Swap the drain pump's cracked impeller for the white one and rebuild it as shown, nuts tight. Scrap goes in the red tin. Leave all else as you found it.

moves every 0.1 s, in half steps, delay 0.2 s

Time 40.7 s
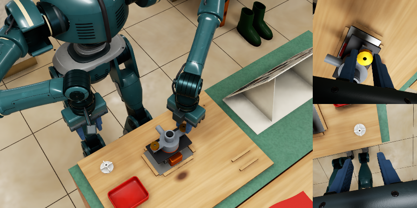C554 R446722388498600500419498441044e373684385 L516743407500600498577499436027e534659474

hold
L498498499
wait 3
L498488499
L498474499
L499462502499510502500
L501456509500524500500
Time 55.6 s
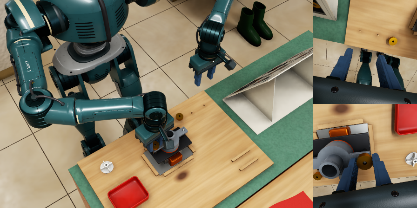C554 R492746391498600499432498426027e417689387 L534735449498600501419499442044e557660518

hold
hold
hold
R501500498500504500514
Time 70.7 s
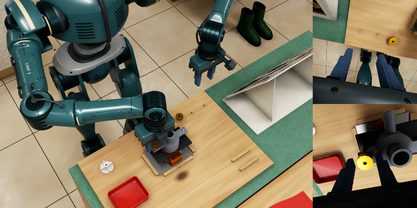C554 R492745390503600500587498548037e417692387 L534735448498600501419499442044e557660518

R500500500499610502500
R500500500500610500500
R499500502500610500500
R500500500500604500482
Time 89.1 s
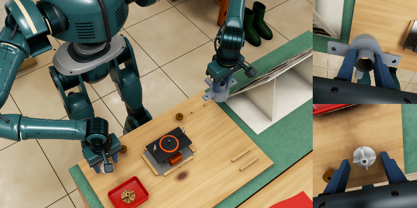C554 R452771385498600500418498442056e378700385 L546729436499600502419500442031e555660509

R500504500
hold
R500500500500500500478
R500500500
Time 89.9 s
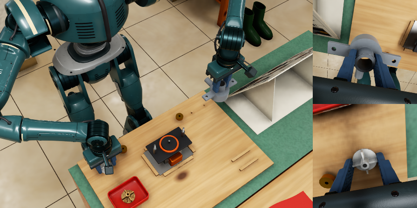C554 R452773385498600500418498442042e378701385 L546729436499600502419500442031e555660509

R500478500500500500490
R500454500e500472496
R501426503e498462495
R505408504
R515400506
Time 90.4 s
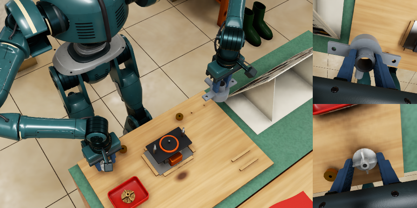C554 R452766385498600499418498442042e378698385 L546729436499600502419500442031e555660509

R530402507501500503500
R555418514
R576436520
R591462525
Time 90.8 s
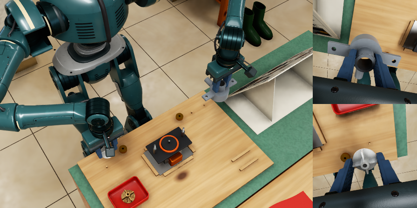C554 R457745387498600500418498442042e380690384 L546729436499600502419500442031e555660509

R601482527
R605496528
R607498527499498497500
R606500525
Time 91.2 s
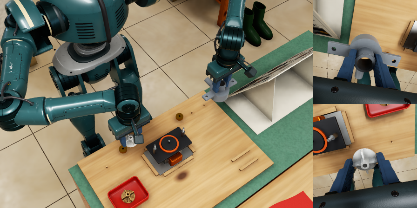C554 R477738392497600500418497442042e400686383 L546729436499600502419500442031e555660509

R600504523
R578516519
R557528513
R530532505
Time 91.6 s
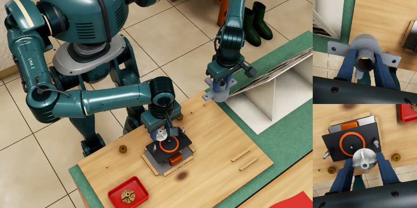C554 R500739398497600500419498442042e426686391 L546729436499600502419500442031e555660509

R511528500
R503520499
R500518500
R500516500
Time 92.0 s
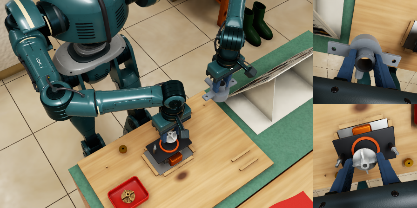C554 R505744399498600500419498442042e430689393 L546729436499600502419500442031e555660509

R500514500
hold
hold
hold
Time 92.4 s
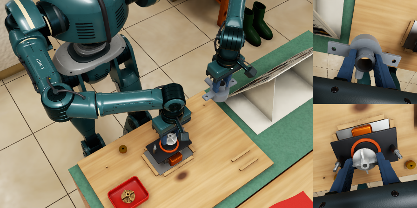C554 R505748399498600500419498442042e430690393 L546729436499600502419500442031e555660510

R498502499
R498506499
R498510499
R498510499
R498510499
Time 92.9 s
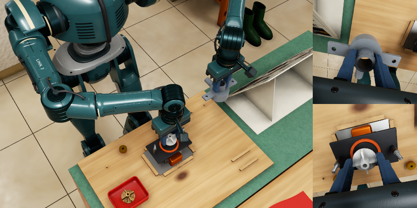C554 R504748399498600500419498442042e429691393 L546729436499600502419500442031e555660510

R498510499
R500510500
R498512499
R498510499
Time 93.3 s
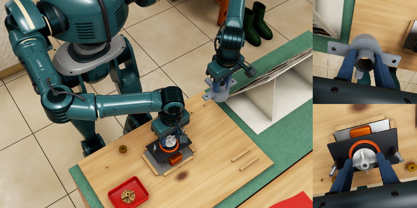C554 R504751398498600500419498442042e429692393 L546729436499600502419500442031e555660510

R498510499
R500510500
R500510500
R499508502
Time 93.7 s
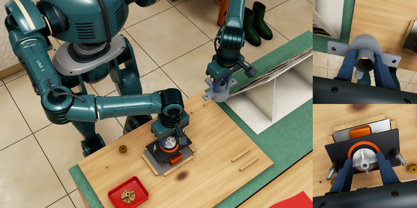C554 R504753399498600500419498442042e429693393 L546729436499600502419500442031e555660510

hold
hold
R500500500500500500500
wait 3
R500500500500500500514
hold
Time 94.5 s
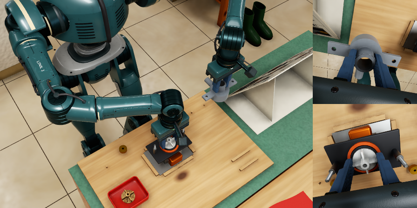C554 R504754399498600499419498442042e429694393 L546729436499600502419500442031e555660510

hold
hold
R500492500
R500468500
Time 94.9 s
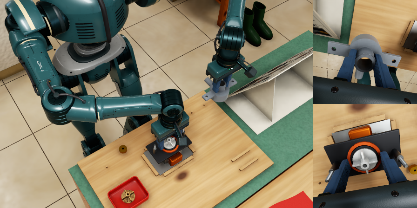C554 R504754399498600500419498442056e429694393 L546729436499600502419500442031e555660510

R498446499
R494436500
R478444496 L493500495
R452464493 L475500480
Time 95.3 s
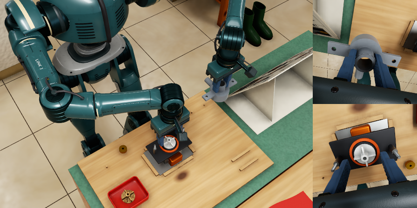C554 R504746399498600499419498442056e429690393 L546729436499600502419500442031e555660510

R423482488 L455500462
R405492486 L435500446
R399498484501500503488 L423500437
R398500481 L418500433
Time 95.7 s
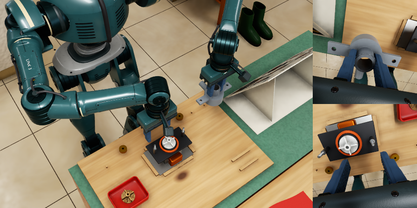C554 R491739397498600499419498442056e419687388 L539729430499600502419500442031e554660505

R399502479 L419498431
R396502480 L420498429e448494423
R396502480 L420496429
R399500484 L420496434
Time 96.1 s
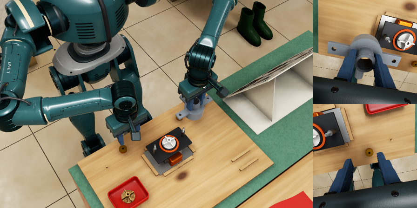C554 R470739393498600499419498442044e398687383 L522729416499600502419500442031e546659488

R411500486 L427500445
R433500490 L447508459
R456500492 L467514473
R480500497 L488516487
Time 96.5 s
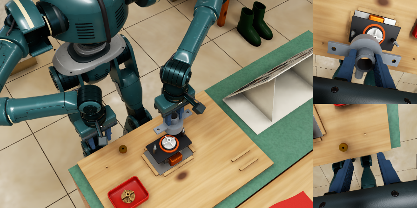C554 R449739389498600500419498442044e376688384 L505729403499600502419500442031e533659473

L498516495
L502514501
L502512501
hold
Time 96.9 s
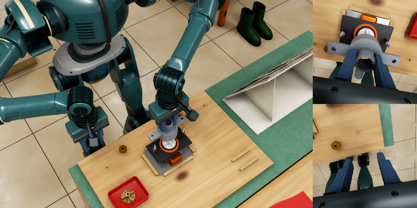C554 R445739389497600500419498442044e370688385 L503732400499600502419500442031e530662469

L500502500
hold
L499500502
L500502500
L503506497
L504508495
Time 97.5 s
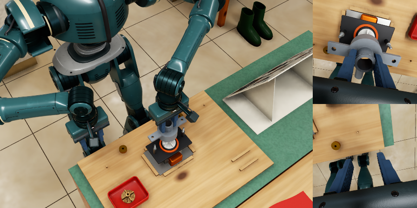C554 R445739389497600500419498442044e371688385 L503733400499600502419500442031e530662469

L505508493
L505508493
L504508495
L504510495
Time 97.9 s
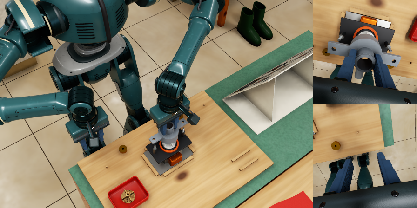C554 R445739389497600500419498442044e371688385 L504735399499600502419500442031e530664468

L504510495
L502510494
L501510498
L500510500
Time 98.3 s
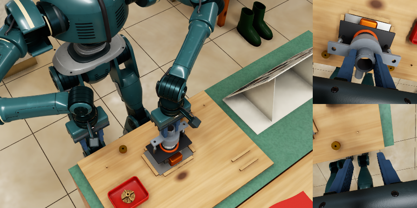C554 R445739389497600500419498442044e371688385 L505737398499600502419500442031e530665467

L502510501
L500510500
L500510500
L498510499
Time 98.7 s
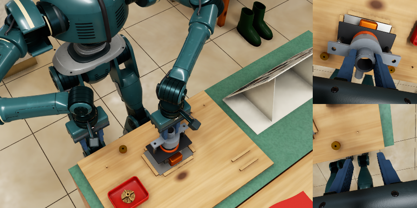C554 R445739389497600500419498442044e371688385 L505740398499600502419500442031e529666467

L498512499
L500512500
L499510502
L499510502
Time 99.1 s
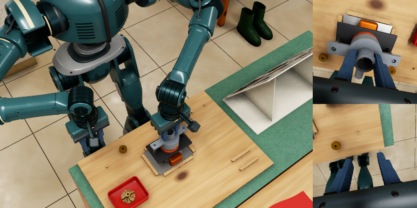C554 R445739389497600500419498442044e371688385 L504742398499600502419500442031e529668466

L500510500
L501510498
L501510498
L500508500
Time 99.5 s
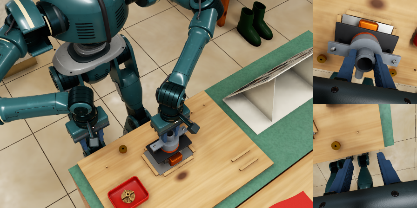C554 R445739389497600500419498442044e371688385 L504744398499600502419500442031e530669466

L500504500
hold
hold
L500504500499500502517
hold
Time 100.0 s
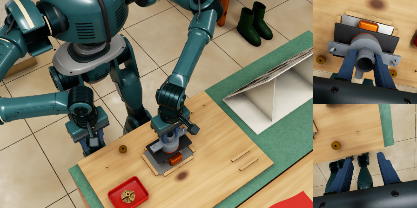C554 R445739389497600500419498442044e371688385 L504745397499600502419500442031e529670466

L500502500500500500500
hold
L500490500
L498470499
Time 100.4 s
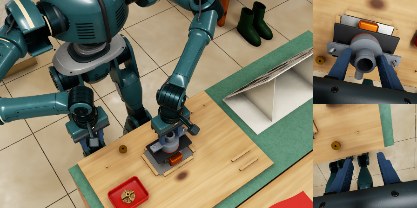C554 R445739389497600500419498442044e371688385 L504746397498600501419499442048e530670466

L499454502
L503450510
R506506502 L509458527
R519522511 L518476556
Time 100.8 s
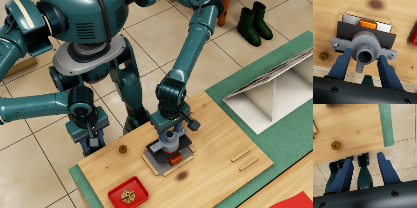C554 R445739389497600500419498442044e371688385 L504739398498600501419499442048e530667467

R537542522 L526492580e551468564
R549562533 L530500592e554470573
R556572538 L528504596500500500496
R554572537 L525512593
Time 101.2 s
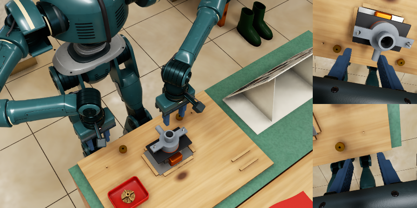C554 R451745392497600500419497442044e375690384 L509734411499600501419499442048e537661476

R549564533 L522528583
R540548525 L520558567
R529530515 L515580546
R512514507501500498500 L510590525
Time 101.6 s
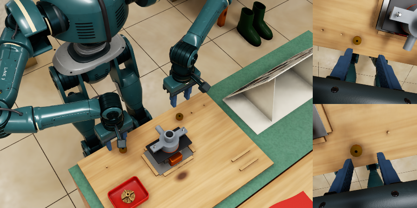C554 R462760400497600500419497442044e388697383 L514739430499600500419499442044e547658491

R502504501 L504584512
L502566505e500526483
L501542503
L502520501
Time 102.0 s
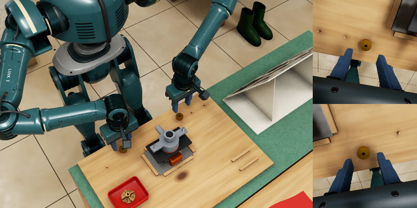C554 R464762401497600500419498442044e392699384 L516759435499600501419499442044e551667491

R500500500 L500506500
hold
hold
R504516501 L496516499
R506534502 L493532497
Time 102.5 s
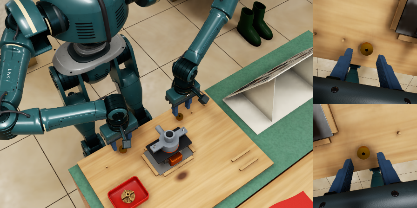C554 R465762401498600500419498442044e392699384 L516761435499600501419499442044e551668490

R504542501 L494540498
R503538499 L499538497
R500530500 L500532500
R501520498 L500522500e504524500
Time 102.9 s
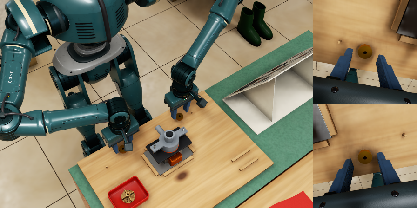C554 R465768401497600500419498442044e393702384 L515767435499600501419500442044e550671488

R500512500e501498498 L500510500e504518500
R500504500 Le503504503
L500500500
R500500500500500500475 L500500500500500500475
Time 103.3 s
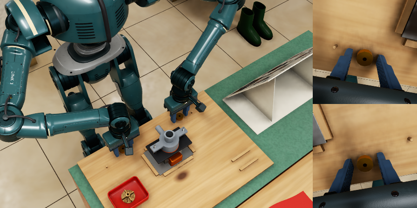C554 R465773401497600500419498442044e393704385 L515772435499600501419500442044e551676487

hold
hold
hold
hold
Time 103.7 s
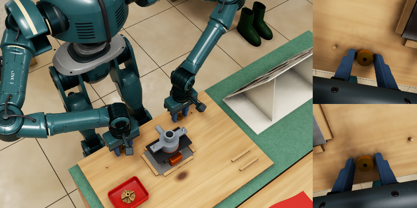C554 R465773401498600500419498442033e393703384 L515772435499600501419499442032e551676487

hold
hold
R500500500500500500490 L500500500500500500490
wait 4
R500472500 L499472502
R503442499 L500444504500498500500
R502412501 L507418509500490500500
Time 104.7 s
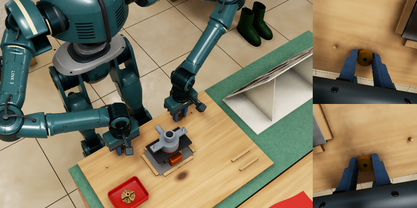C554 R465773401498600500419498442025e393703384 L515772435499600501419499442027e551676487

R502396501 L520408516502480501500
R510390495 L537410527502466501500e513450562
R523394489 L550420538500454500500e514456576
R545408483 L558432545500450500500e516470583
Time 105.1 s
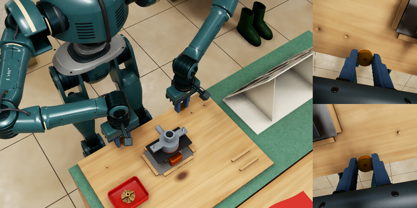C554 R466756401498600500419498442025e393696383 L517756436498600501423499436027e552667494

R567424476 L560444546502452501500e514480578
R585454468 L552460537502460501500
R593482462 L538472525500472500500
R584502465 L521486512500486500500
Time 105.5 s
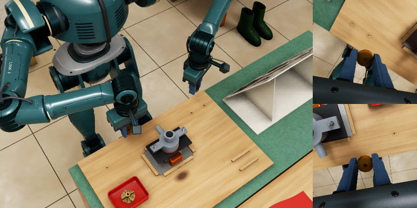C554 R475736397497600500419498442025e401686383 L529741446498600500450499413027e556660511

R564508471
R537514482 L500500500
R514518490
R503518497
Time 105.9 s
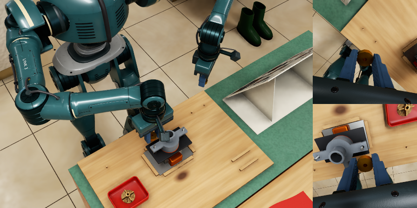C554 R493734390497600501419498442025e419685388 L534737449497600500462499408027e557660518

R500514500
R499510502
R500504500
hold
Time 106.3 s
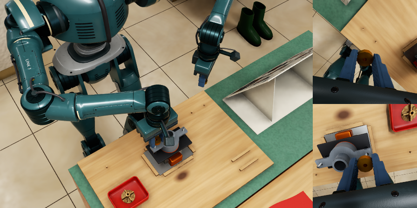C554 R494737389497600500419498442025e419686388 L534737449497600500462499408027e557660518

hold
hold
R497504501
R497508503
R496510505
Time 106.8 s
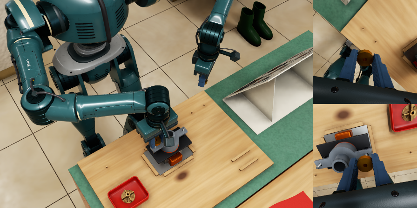C554 R494738389498600500419498442025e419687388 L534737449497600500462499408027e557660518

R496510505
R497510503
R497512501
R498512499
